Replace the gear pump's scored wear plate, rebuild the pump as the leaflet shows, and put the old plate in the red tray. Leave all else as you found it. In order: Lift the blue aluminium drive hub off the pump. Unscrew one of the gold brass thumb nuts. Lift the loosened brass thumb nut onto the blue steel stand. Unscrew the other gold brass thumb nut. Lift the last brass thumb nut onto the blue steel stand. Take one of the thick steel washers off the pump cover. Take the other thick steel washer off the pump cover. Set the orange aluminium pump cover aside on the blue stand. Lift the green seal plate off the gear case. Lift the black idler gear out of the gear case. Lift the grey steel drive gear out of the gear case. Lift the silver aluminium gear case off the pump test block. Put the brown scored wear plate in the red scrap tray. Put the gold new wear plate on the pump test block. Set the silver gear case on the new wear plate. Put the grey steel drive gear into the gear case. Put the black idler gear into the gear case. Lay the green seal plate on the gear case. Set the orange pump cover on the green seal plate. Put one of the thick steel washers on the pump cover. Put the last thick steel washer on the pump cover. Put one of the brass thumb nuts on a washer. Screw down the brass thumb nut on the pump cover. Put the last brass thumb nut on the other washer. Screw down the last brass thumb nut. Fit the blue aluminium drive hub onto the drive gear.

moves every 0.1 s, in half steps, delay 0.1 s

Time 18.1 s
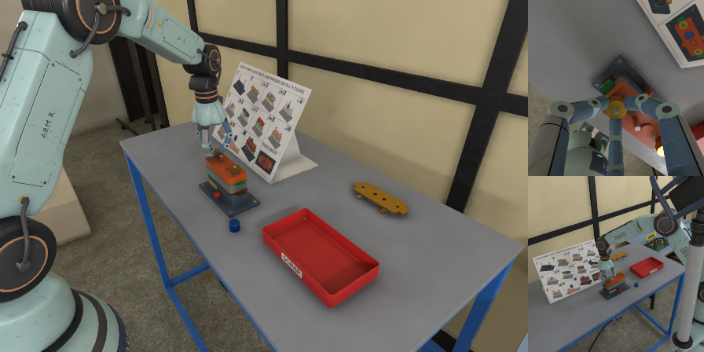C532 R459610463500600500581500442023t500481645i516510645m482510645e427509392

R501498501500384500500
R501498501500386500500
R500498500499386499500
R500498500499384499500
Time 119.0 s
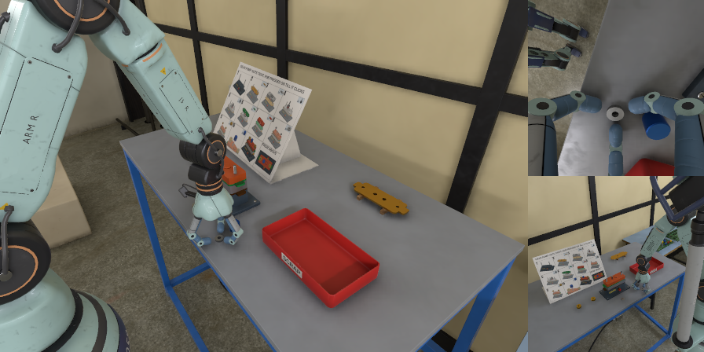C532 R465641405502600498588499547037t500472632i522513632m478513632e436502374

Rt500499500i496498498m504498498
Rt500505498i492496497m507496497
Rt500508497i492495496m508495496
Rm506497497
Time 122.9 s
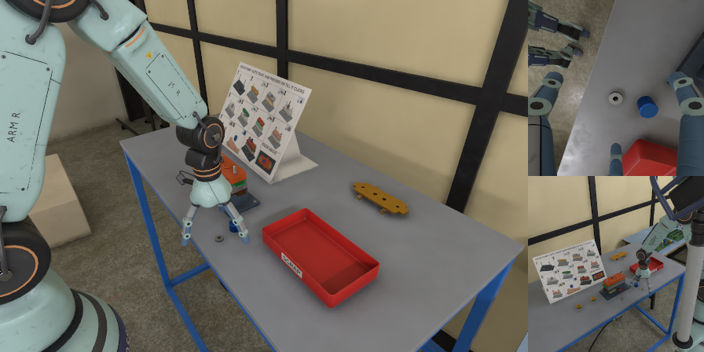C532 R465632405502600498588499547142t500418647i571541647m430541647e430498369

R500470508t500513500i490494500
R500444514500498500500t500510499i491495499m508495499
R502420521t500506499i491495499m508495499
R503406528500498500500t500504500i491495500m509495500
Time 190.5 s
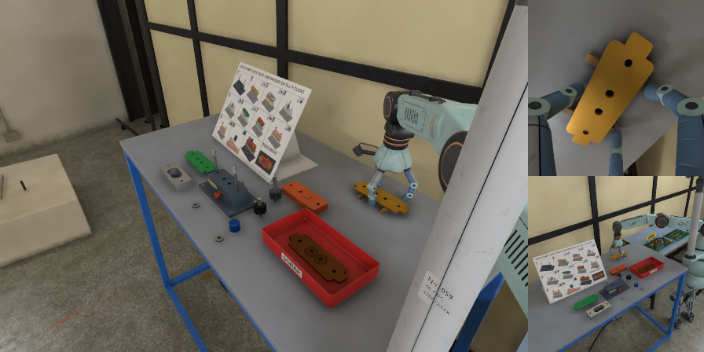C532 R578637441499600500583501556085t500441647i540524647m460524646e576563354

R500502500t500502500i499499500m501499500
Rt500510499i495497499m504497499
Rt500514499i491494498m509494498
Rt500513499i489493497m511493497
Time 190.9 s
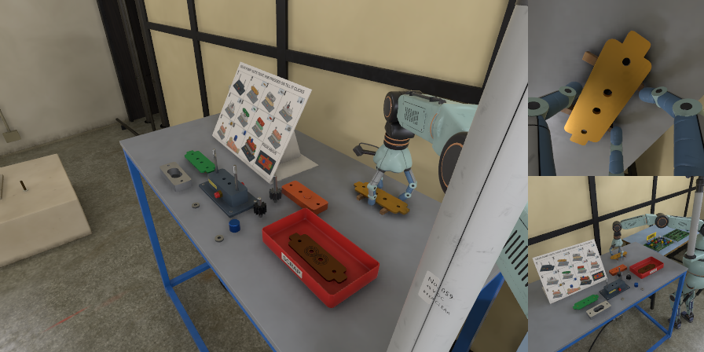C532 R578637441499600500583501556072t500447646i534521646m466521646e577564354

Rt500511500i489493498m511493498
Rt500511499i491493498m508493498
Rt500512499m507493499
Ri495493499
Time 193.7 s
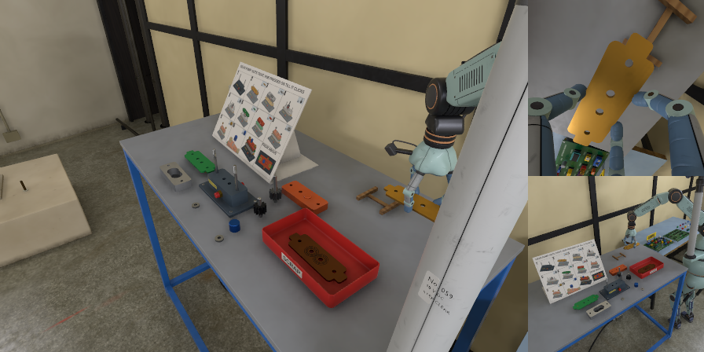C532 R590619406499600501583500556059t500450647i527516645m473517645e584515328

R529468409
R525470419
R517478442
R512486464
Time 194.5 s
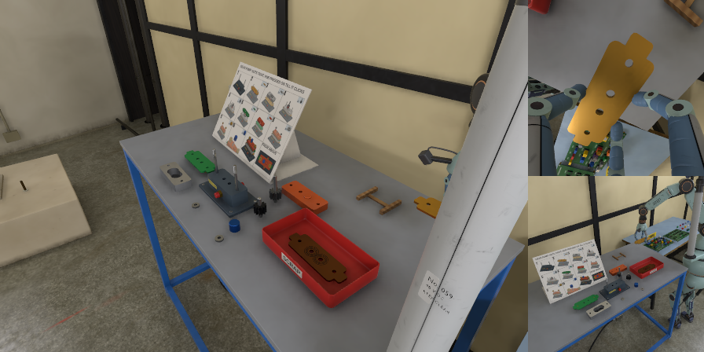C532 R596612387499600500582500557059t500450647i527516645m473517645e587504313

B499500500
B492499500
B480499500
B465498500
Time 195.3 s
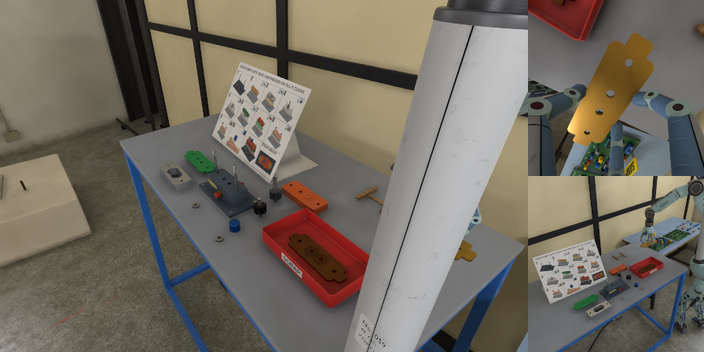C532 R573612373499600500583501556059t500450647i527516645m473517645e564504299

B443496500
B451497500
B461498499
B474498500
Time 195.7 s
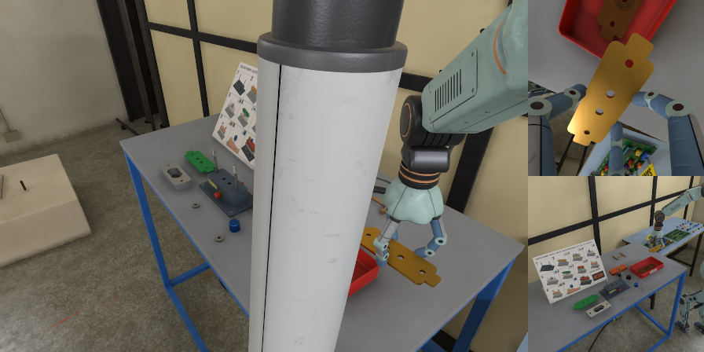C532 R554612361500600500583500556059t500450647i527516645m473517646e545504288

B488499500
B493503500
B487510500
B474518500
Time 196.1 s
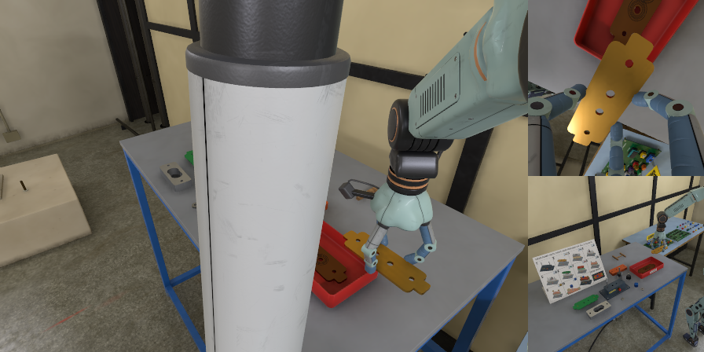C532 R550612361499600500583501556059t500450647i527516645m473517646e540504287

R487498499 B462525500
B454529500
B453531500
B454530500
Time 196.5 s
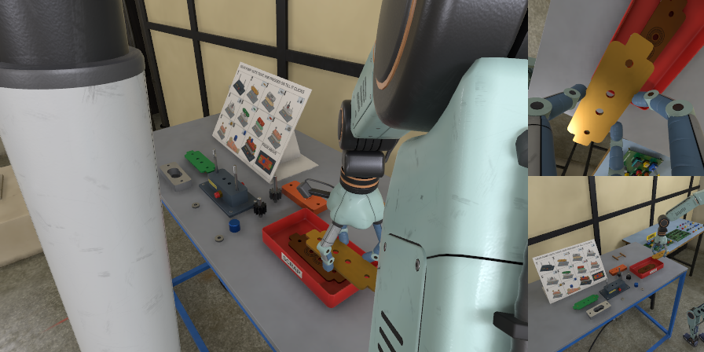C532 R527612363500600500583500556059t500450647i527516645m473517646e518504290

B459527500
B467522500
B477515500
B489507500
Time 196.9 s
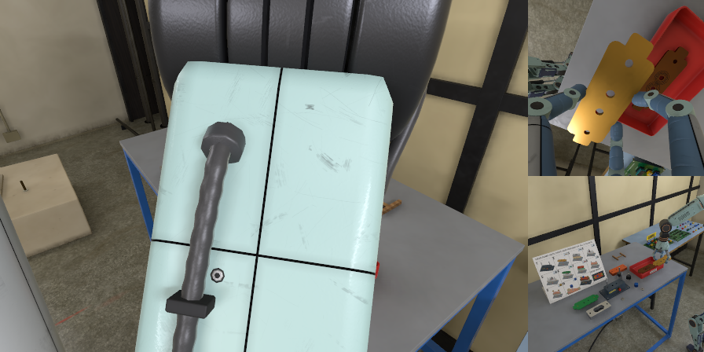C532 R509612365500600500583500556059t500450647i527516645m473517646e500504292

B498502500
B501502500
B500505500
B497509500
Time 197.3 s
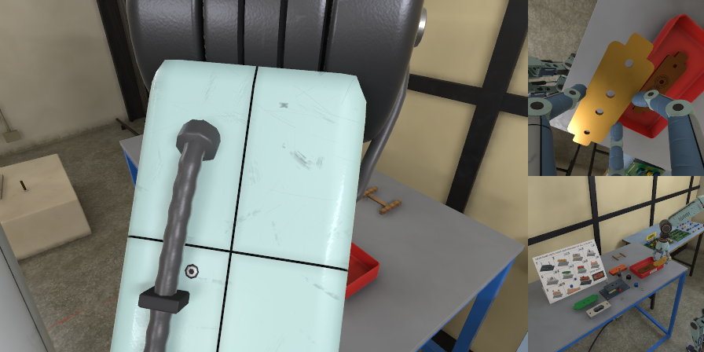C532 R509612366499600500583501556059t500450647i527516645m473517646e499504293

B496512500
B495515500
B495517500
B494520500
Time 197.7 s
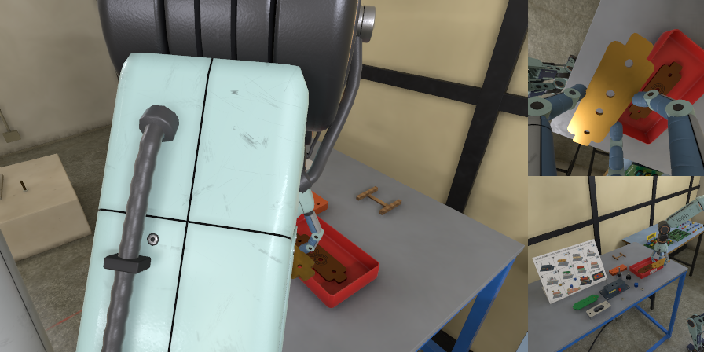C532 R504612371499600500583500556059t500450647i527516645m473517646e495504297

B494522500
B493524500
B492526500
B492528500
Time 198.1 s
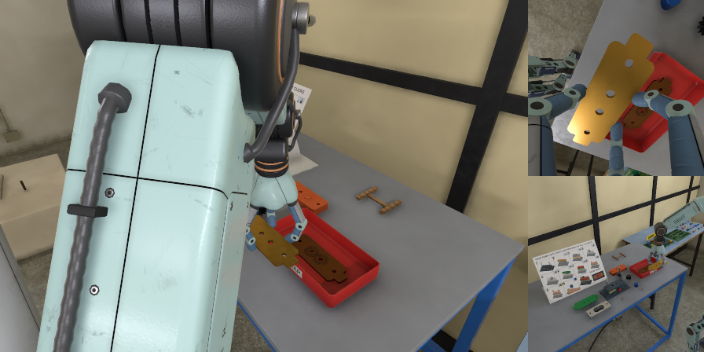C532 R497612378499600500583500556059t500450647i527516645m473517646e488504305

B492530500
B491531500
B490533500
B490535500
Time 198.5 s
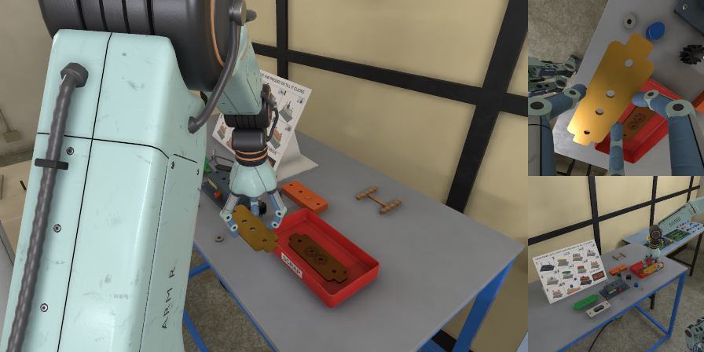C532 R489613387499600500583500556059t500450647i527516645m473517646e481504313

B490536499
B489537499
B489538500
B489539500
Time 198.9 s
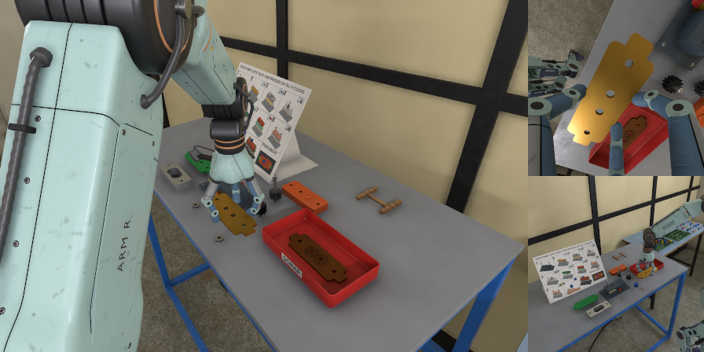C532 R476612401499600500583500556059t500450647i527516645m473517646e467504328

B488540500
B488540500
B488540500
B489540500
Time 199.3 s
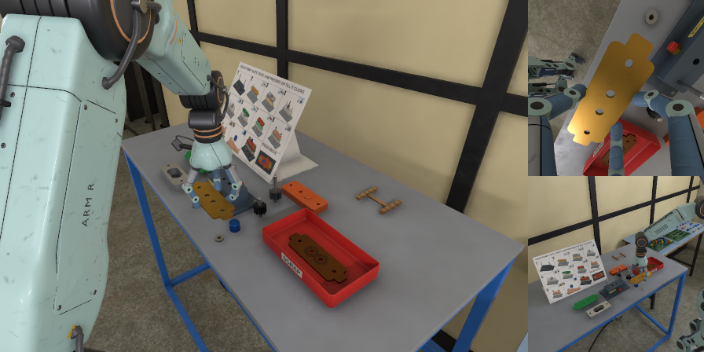C532 R464612414499600500583500556059t500450647i527516645m473517646e454504341

B489540500
B489540500
B488539500
B489538500
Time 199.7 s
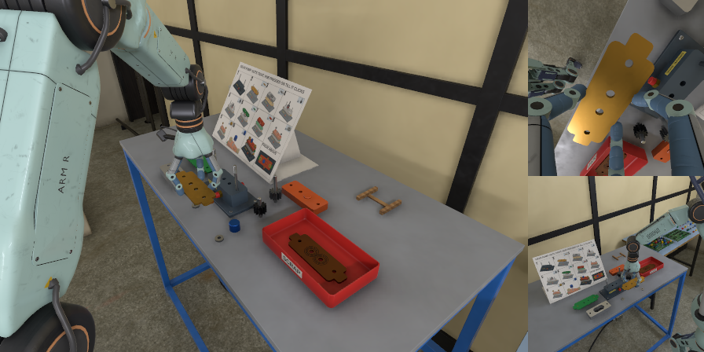C532 R453613426499600500583500556059t500450647i527516645m473517646e445504351

B489537500
B490536499
B490535499
B490534500
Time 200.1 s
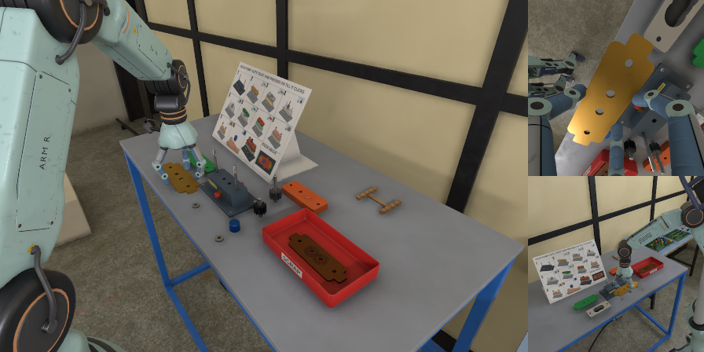C532 R442612438499600500583500556059t500450647i527516645m473517646e434504363

B490532500
B491530500
B492529500
B493527500
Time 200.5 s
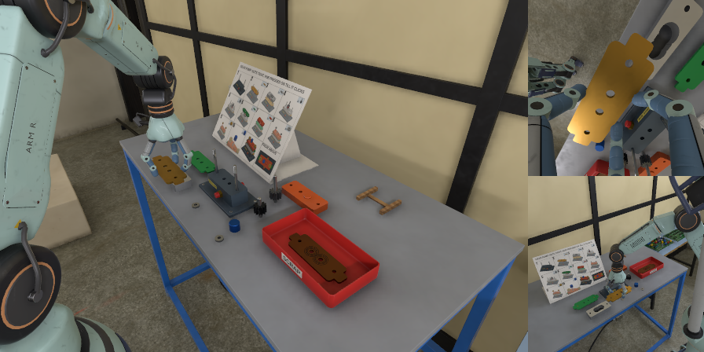C532 R432612448500600500583500556059t500450647i527516645m473517646e424504374

B493525500
B493522500
B494519500
B495517500
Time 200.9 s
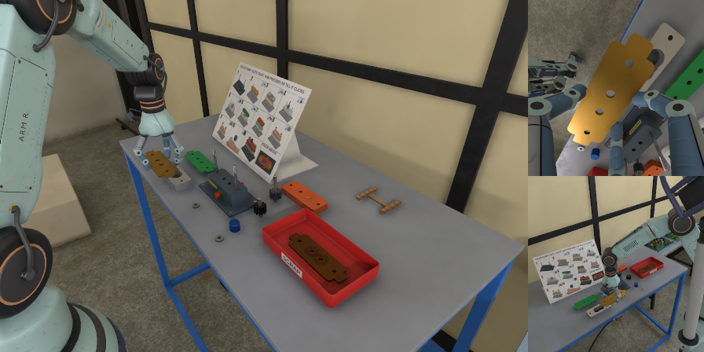C532 R424613457500600500583500556059t500450647i527516645m473517646e415504384

B496515500
B497512500
B497509500
B498507500
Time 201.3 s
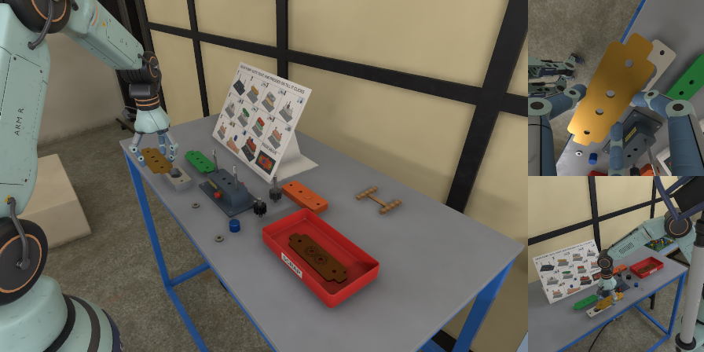C532 R420613462500600500583500556059t500450647i527516645m473517646e411504388

B499505500
hold
hold
hold
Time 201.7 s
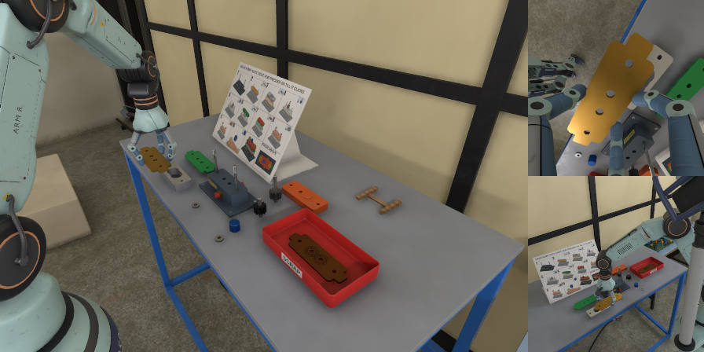C532 R419613463500600500583500556059t500450647i527516645m473517646e410504389

hold
hold
R500498500
R508496494
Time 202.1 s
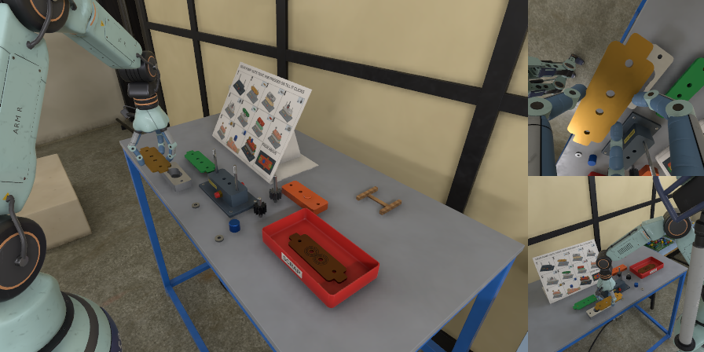C532 R419613462499600500583500556059t500450647i527516645m473517646e410504389

R520492488
R536486479
R552480469
R566476460
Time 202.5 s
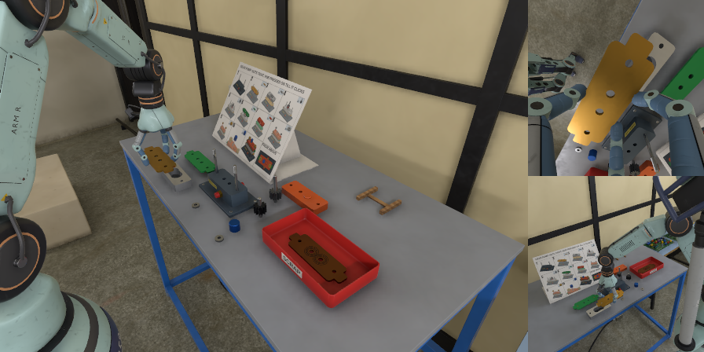C532 R427610458499600500583501556059t500450647i527516645m473517646e412502385

R575474456
R578474453
R577474455
R570474459
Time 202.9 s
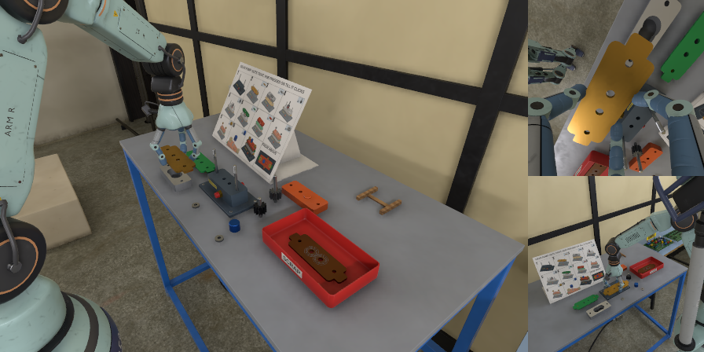C532 R441606450499600501583501556059t500450647i527516645m473517646e416499379

R559478465499498499500
R541484475
R525490485
R511494494
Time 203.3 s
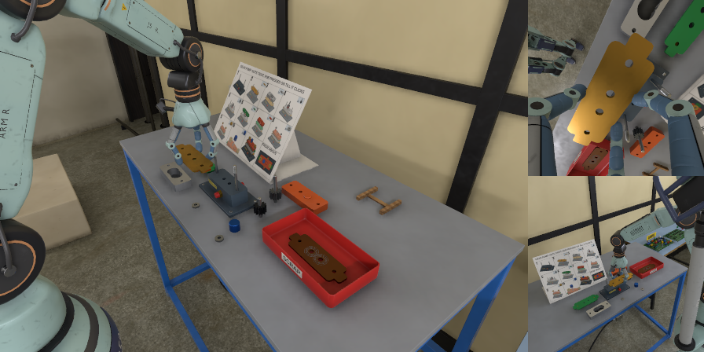C532 R453602443499600500582500557059t500450647i527516645m473517646e419498374

hold
R500498500
hold
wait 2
R507498504
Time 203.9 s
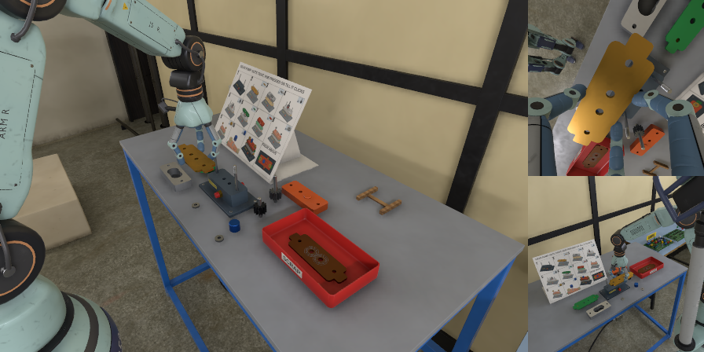C532 R453602443500600500582500557059t500450647i527516645m473517646e419498374

R519498510
R534498519499502501500
R549498527500502503500
R557498533
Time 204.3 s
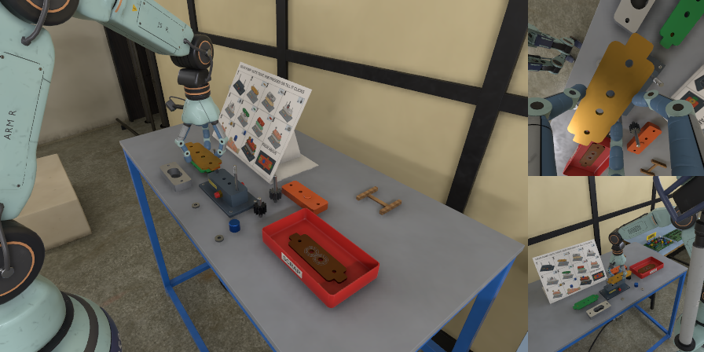C532 R458602446499600500583501556059t500450647i527516645m473517646e421500376

R562498534
R549508527501500501500
R531516516
R514520508500500500500
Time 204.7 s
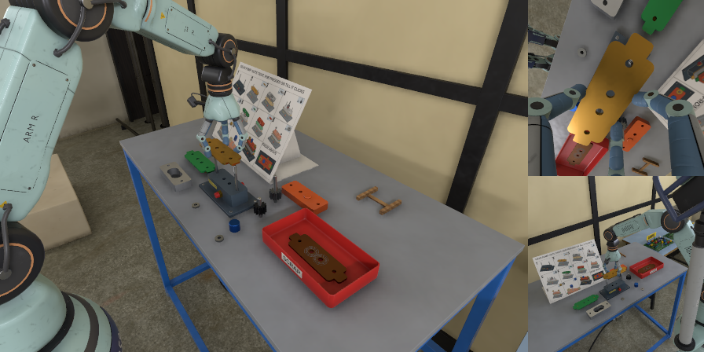C532 R470604453497600500583502556059t500450647i527516645m473517646e429507384

R504516504
R501510501
hold
hold
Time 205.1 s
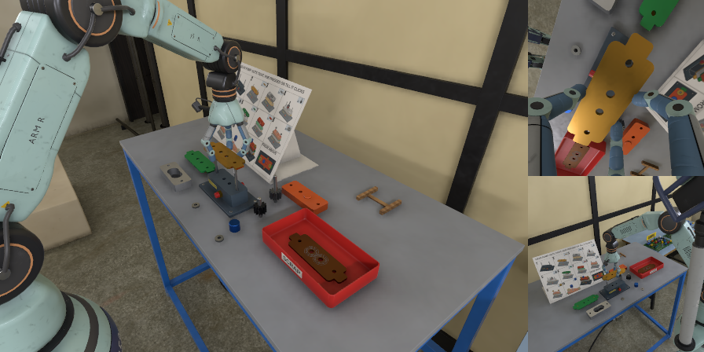C532 R471606453497600500583502556059t500450647i527516645m473517646e430508386

hold
R499502499
R497506500
R499508499t500513498i499493499
R500506500
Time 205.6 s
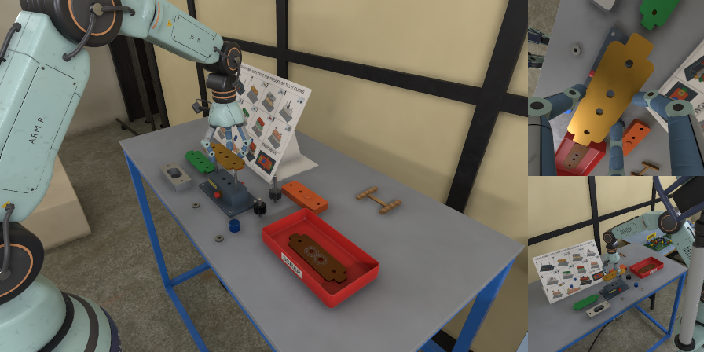C532 R471608453498600500583502556059t500450647i527516645m473517646e430509386

hold
hold
hold
R500504500
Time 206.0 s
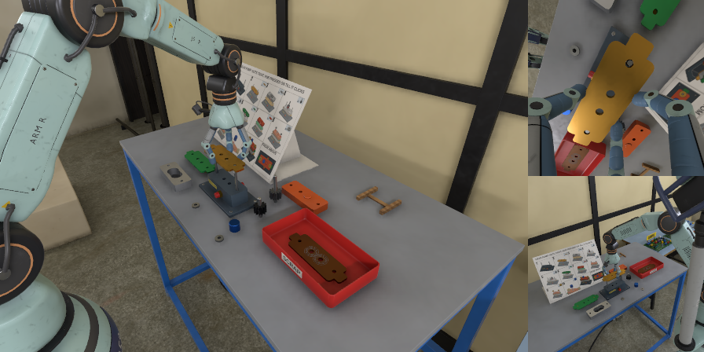C532 R471608453498600500583502556060t500450647i527517646m473517646e430509386

R500512500
R500524500
R499534499
R500540500
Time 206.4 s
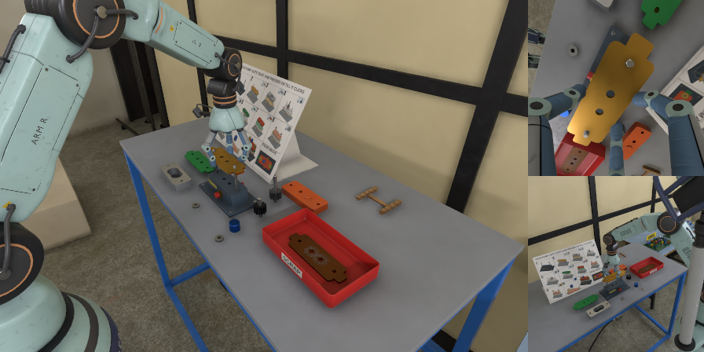C532 R471612453498600500583502556060t500450647i527517646m473517646e432510388

R500540500
R501544499
R500540497
R500532500
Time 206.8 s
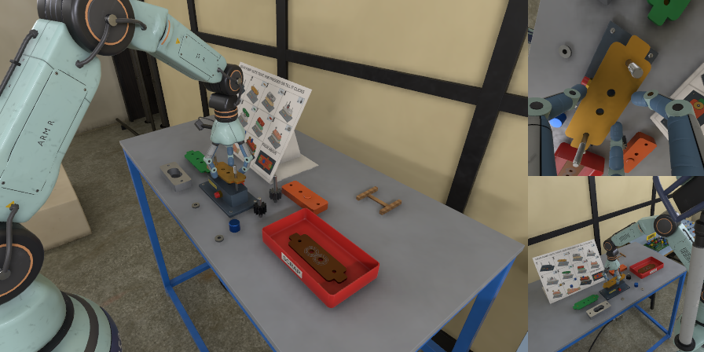C532 R471622453497600500583502556059t500450646i527516646m472517646e433514390

R500524500
R501516499
R500516500t500512499i493496498m507496498
R500516500500500500500t500509499i498499499m502499500
